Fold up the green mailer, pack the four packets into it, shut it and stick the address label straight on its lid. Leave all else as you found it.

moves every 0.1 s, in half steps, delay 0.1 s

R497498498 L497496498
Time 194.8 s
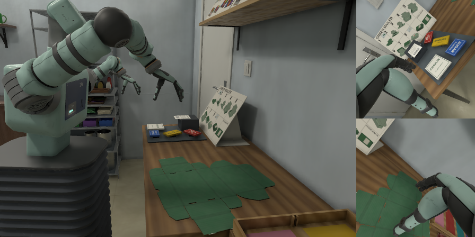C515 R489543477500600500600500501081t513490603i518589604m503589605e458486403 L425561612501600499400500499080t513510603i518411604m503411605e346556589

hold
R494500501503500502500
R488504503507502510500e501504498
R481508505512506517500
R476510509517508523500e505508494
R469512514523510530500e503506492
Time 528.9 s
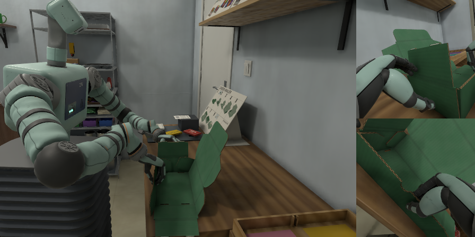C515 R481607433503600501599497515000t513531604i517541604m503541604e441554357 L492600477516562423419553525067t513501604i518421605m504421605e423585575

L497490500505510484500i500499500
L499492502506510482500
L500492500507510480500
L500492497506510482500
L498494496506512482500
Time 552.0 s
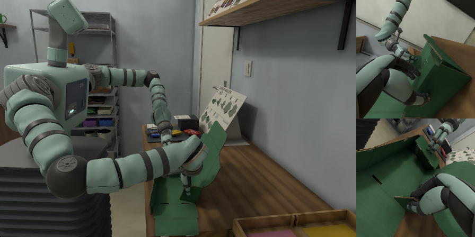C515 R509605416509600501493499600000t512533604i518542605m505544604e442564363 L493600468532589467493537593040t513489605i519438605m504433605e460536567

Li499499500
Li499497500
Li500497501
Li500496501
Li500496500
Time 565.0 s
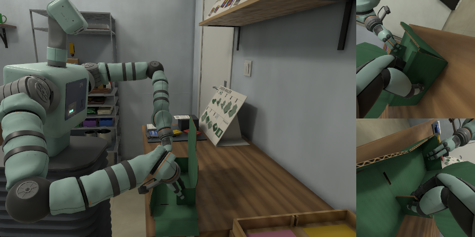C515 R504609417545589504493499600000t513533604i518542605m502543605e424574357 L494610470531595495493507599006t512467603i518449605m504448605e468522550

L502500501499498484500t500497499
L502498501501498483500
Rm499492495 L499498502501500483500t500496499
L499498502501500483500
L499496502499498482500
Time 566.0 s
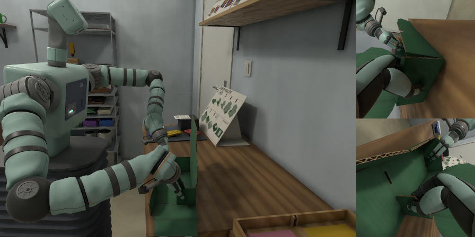C515 R504609416545589504493499600000t513533604i518542605m504543604e424574357 L495609470554584496493509599007t511468604i518449605m504448605e466533556

L498504499
L497504500
L497502500t500495498i500502500
hold
hold
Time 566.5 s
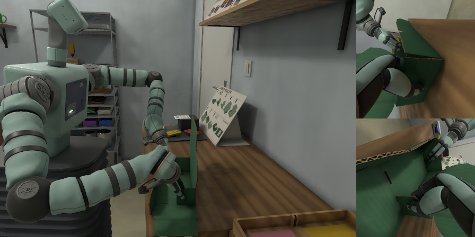C515 R504609417545589504493499600000t513533604i518542605m504543604e424574357 L495610470554584496493509599007t510468603i518449605m504448605e466534556

L497502500
L497504500
L498506499t502495499
L498506499
hold
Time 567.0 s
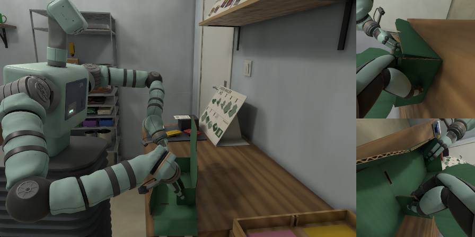C515 R504609417545589504493499600000t513533604i518542605m504543604e424574357 L495611470554584496493509599007t509468603i518449605m504448605e466535556

Lt503495499
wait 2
L500504500t504491497i500503499m500502499
L500506500i500504499
L500506500t504490497m500503499
L500506500
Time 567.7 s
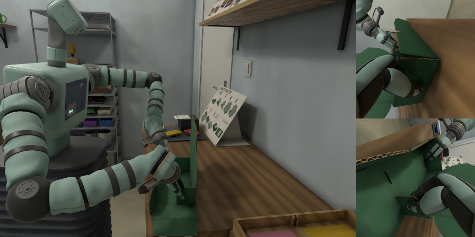C515 R504609417545589504493499600000t513533604i518542605m504543604e424574357 L495612470554584496493509599005t509467603i518450605m504449604e466536556

hold
hold
L500506500
Lt505491497
L498508499
L498508499
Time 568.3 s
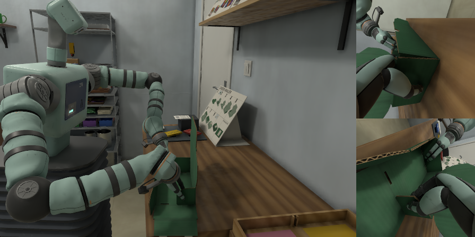C515 R504609417545589504493499600000t513533604i518542605m504543604e424574357 L495613470554584496493509599005t509467603i518450605m504449604e466536556

hold
hold
L500506500500500497500
L500508500500500493500
L500508500500500493500
L502508501500500493500
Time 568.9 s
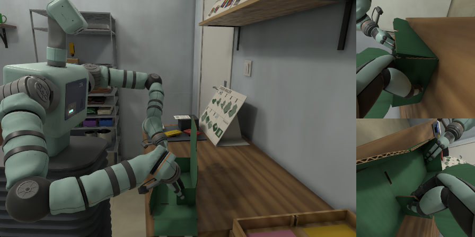C515 R504609417545589504493499600000t512533604i518542605m504543604e424574357 L495613470557582496493509599005t509467603i518450605m504449604e465538556

L502508501502500491500
L502508501502500491500
L502508501500500493500
hold
hold
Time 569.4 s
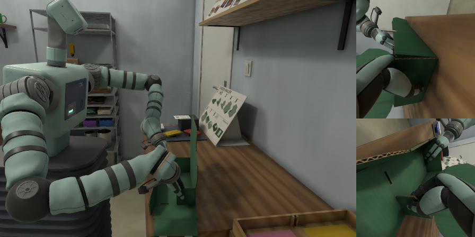C515 R504609417545589504493499600000t512533604i518542605m504543604e424574357 L495612470560580497492509599005t511467603i518450605m504449605e465539556

L500510500500500490500
L500510500500500487500
L500512500500500487500t503492497i499505498
L500512500501502486500
L499512502501502488500
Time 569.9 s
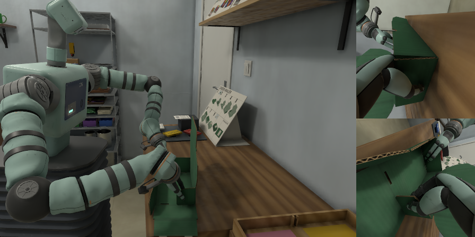C515 R504609417545589504493499600000t513533604i518542605m504543604e424574357 L495612470563577498492510599005t512468603i518451605m504449605e465541557

hold
hold
L499514502
L500516503
L500518503500502493500
hold
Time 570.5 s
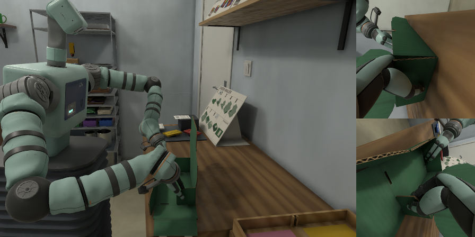C515 R504609416545589504493499600000t512533604i518542605m504543604e424574357 L495612470563577497492509599005t512468603i518451604m504449604e465541557

L500520503
L502522504500502493500
hold
hold
L500522503501500488500
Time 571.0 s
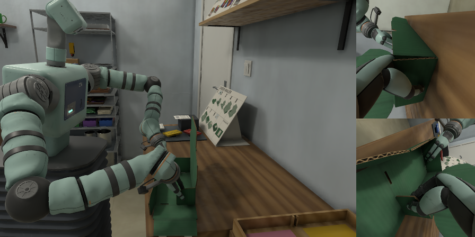C515 R504609416545589504493499600000t512533604i518542605m504543604e425574357 L495613470562578497493509599005t511468603i517451604m504449604e465541557

L500522503501500486500
L500522503501502486500
L500524503502502484500
L499524504502500481500
hold
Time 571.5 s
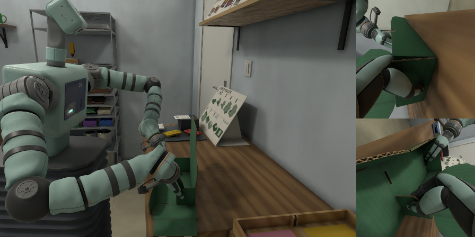C515 R504609416545589504493499600000t513533604i518542605m504543604e425574357 L495612470565576498492509599005t512469603i517451604m504449604e464543557

L499526504502502484500
hold
hold
L499522502501502488500
L499518502500502490500e497520498
L499512502500500490500
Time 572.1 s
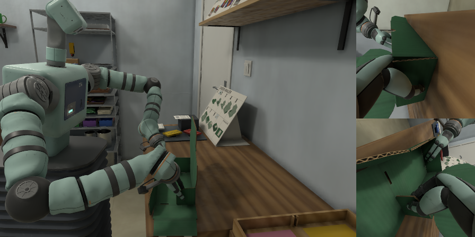C515 R504609417545589504493499600000t513533604i518542605m504543604e425574357 L495612470564577498491509599006t512469603i517451604m504449604e465542556

L498508499500500493500
hold
hold
hold
R500500500t502514495i499490496m500497499
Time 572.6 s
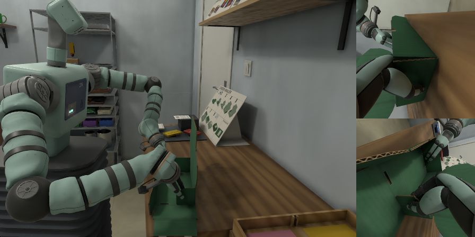C515 R504609417545589504493499600000t513533604i518542605m504543604e424574357 L495612470564576499491509599006t512469603i517452604m504450604e465541556

Rt500499500i500499500m500499500 Li500503499
R500498500i500501500m500501500
R500494500t500499500i500501500m500502500 Lt502490497
R498484499499502502500t500499499i500502499m500503499
R494470498499502504500t500498500i500503500m500503500
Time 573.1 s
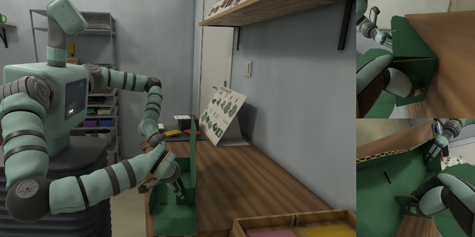C515 R504608416545589503494500600002t513530604i518544605m504545604e425573356 L495612470565576498491509599005t512468603i518451604m504449604e465542556

R491466498501502506500t500492500i500512500m500509501
R490466497501504506500t500492500i500511500
R490466497499504504500t500495500i500508500m500507500
R491468498499504504500t500499500m500503500
R494480501
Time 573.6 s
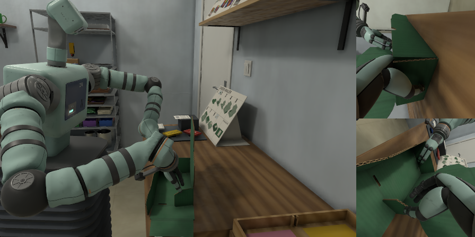C515 R501599415541591501497500600020t513523604i518555605m504554605e426567353 L495612470565576498492510599005t512468603i518451604m504449605e465542556

R497492500m500501500
hold
hold
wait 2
R501492528500500503500t500505500i500495500m500496500
R503488555
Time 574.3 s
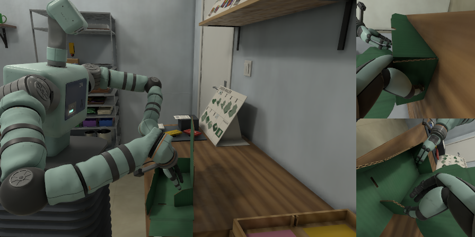C515 R501597418539592502497500600018t513524604i518554605m504555605e427566353 L495612470565576498492510599005t512468603i518451604m504449605e465542556

R506486565499500504500i500495500m500496500
R506484565501500506500t500504500i500495500m500495500
R505484566t500504500i500495500
R503484565500500503500t500504500i500495500m500495500
R500484563499500504500t500504500i500494500m500495500
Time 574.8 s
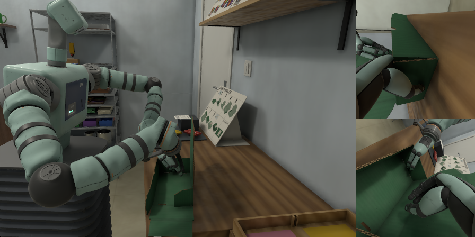C515 R502595434536593501497500600005t513530604i518547606m504548605e439566362 L495612470565576498492510599005t512468603i518451604m504449605e465542556

R499486564501500506500t500504500m500495500
R502492570501500506500t500504500m500495500e540508550
R503496575t500504500
R503498578500500503500t500507498i499494498m500498499
R503500575501498506500t502517493i499487495m500495497
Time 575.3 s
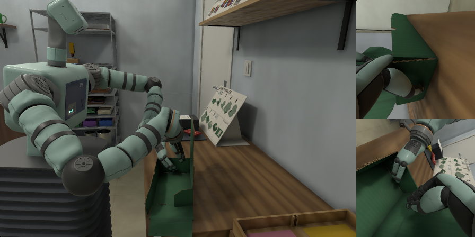C515 R503593455532595501497500600000t513535605i518543606m504542605e450567375 L495612470565576498492510599005t512468603i518451604m504449605e465542556

R503498572t502522490i498484493m500493496
R503498568500500503500t503520491i497487494
R501508541t503515493i496492496m501495498
R499518512t503510495i498494497m501496498
R498512499t503509496i498494497m501496498 Lt501492498i499505498
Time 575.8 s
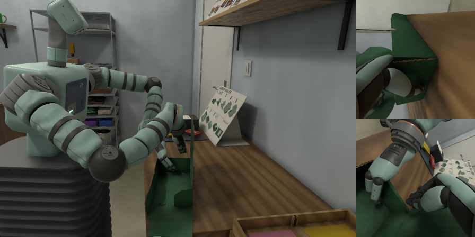C515 R504595469529596501497500600000t511541602i518538604m503541605e455568386 L495612470565576498491510599005t512468603i518451605m504448605e465542556

Rt505522488i498485492m501491495
Rt503513494i498492496m501495497
Rt505522488i497485492m501491495
Rt503507497i499495498m501496498
Rt503511495i497493497m500494498
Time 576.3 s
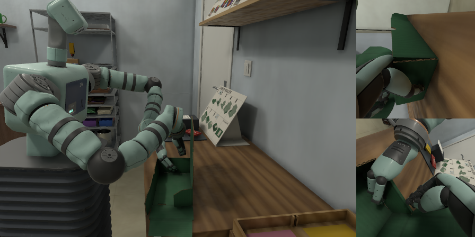C515 R504596468529596501497500600000t512542602i519537604m505541605e455568386 L495612470565576498491510599005t511468604i517451604m504448605e465542556

R498498499t502513494i498492496m499494497
Rt503509496i499493497m500495498
Rt505517492i500488494m500492496
R500498500t506518490i500487493m500491495
Rt503504499i499498499m501497498
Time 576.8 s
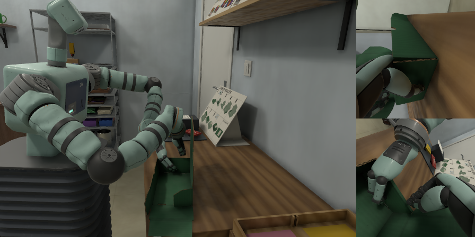C515 R504596468529596501497500600000t511542602i518537604m502541605e455568386 L495612470565576498491510599005t511468604i517451604m504448605e465542556

Rt503500500i499501500m502499499
Rt505514493i499491495m502494496
Rt505519489i498487493m501491495
Rt506522487i498485492m501489494
R498498496500500503500t506517490i499489494m502492495
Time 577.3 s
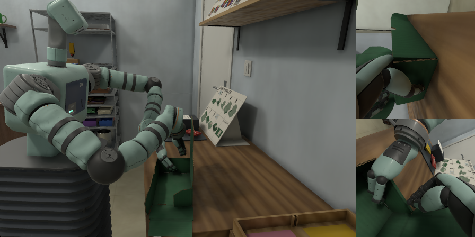C515 R504596468529596501497500600000t510543602i517537603m502542605e455568386 L495612470565576498491510599005t511468604i517451604m504448605e465542556

R497496490499502504500t503499499i500505500m501503499
R498492489499504504500t502479503i501523503m500516501
R497492488501502506500t502472504i501526503m500520502
R498492486501502506500i500525503m500516501
R498494486501502506500t501481501i499515500m501511499
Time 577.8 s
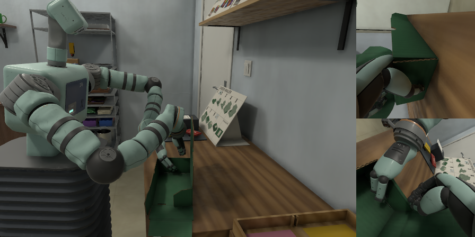C515 R503595465525597501499499600025t513522605i518559606m503560606e454567383 L495612470565576498491510599005t511468604i517451604m504448605e465542556

R497494488501502506500t500491500
R498496489498504506500
R499498492499502504500i500501500
R499504494
R498508499
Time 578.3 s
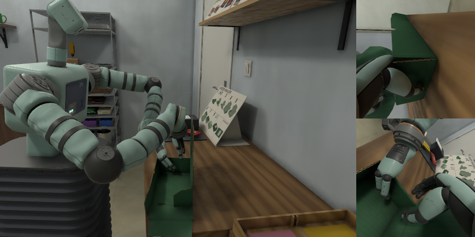C515 R503594462521598500501499600040t512513605i517566605m504565605e454566381 L495612470565576498491510599005t511468604i517451604m504448605e465542556

R497508500
R498504499
hold
hold
hold
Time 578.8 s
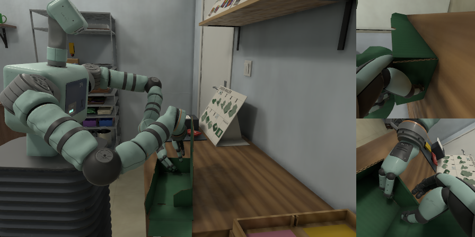C515 R503596462521598500501499600040t512513605i517566605m504565605e453567381 L495612470565576498491510599005t511468604i517451604m504448605e465542556

R500500500
R500504500
R500504500
R500504500e498508506
R500504500
R500502500
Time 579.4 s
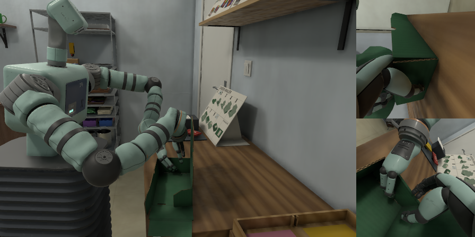C515 R503598462521598500501499600040t512513605i517566605m504565605e453568382 L495612470565576498491510599005t511468604i517451604m504448605e465542556

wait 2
R499504502
R499506502
R500508500i501500500
R502510501
hold
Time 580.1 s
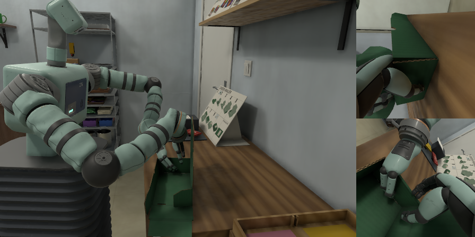C515 R503598462521598501501498600040t512513605i517565605m504565605e453569382 L495612470565576498491509599005t511468604i517451604m504448605e465542556

R500510500
Ri501501501
hold
L500508503i500503499
Ri501502501 Lt502494498i501502500m500502499
Lt502495498i501501500
Lt501496499
Ri502503502 Lt501497499m500502499
hold
Lt501497499
Lm500501500
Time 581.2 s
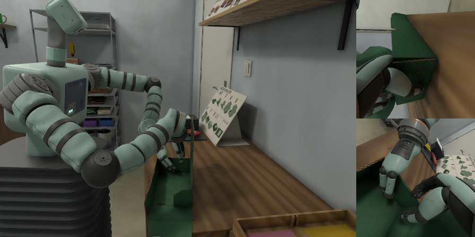C515 R503598462521598502501498600040t512513605i518564606m504565605e453569382 L495612470565576498491509599007t512468604i518450605m504448605e465542556

Ri502504500 Li500501500
R500514497
R500516497
R500518497
R498518496i501502500 Lt501498499
R498520496
R500520497494500501500i502501500
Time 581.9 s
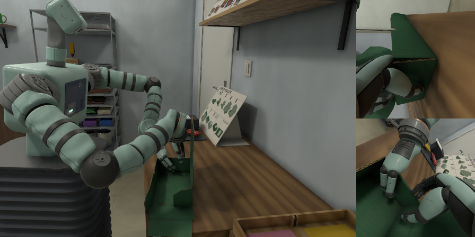C515 R503598462521598503501497600041t512513605i517567605m504565605e452569382 L495612470565576498491509599007t512469604i518450605m504448605e465542556

hold
Ri502499501
hold
Ri503498501 Lt501496499i499502499m500502499
Lt502492498i499505498m500503499
Ri503498501 Lt502489497i499506498m500504498
Ri502497501
Ri502497501
Ri502497501
Ri502496501 Li500506498
R498518499
R498510499
R497502498
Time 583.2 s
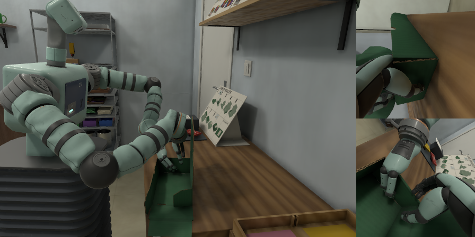C515 R503598462521598503501497600041t513513605i518567606m504565605e452569382 L495612470565576498491509599005t512467604i518451605m504448605e465542556

R495494496i502496500
R494486498
R496486499
Ri499500500
Ri498502500
